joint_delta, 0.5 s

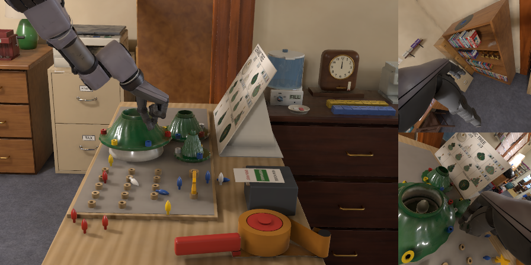R joints -51 45 102 -18 -29 86, 218 -510 986, 0 0 -100, 87 -50 0, 0, tips 13 42 124, 21 50 125, 5 44 65, -12 41 58, -27 38 53. L joints -5 128 127 86 -36 55, 488 386 1467, 0 0 -100, -100 0 0, 96, tips 15 12 123, 26 -105 124, 5 -106 125, -16 -106 122, -40 -102 103. Torso joints 803. Base. Camera -838 -1246 1439, 82 46 -34, 50 -87 3

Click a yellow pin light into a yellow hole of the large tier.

R436595497439518665514t502485501i501516501m500500509r500499508l500500506 L500500500500500501500 B500500500
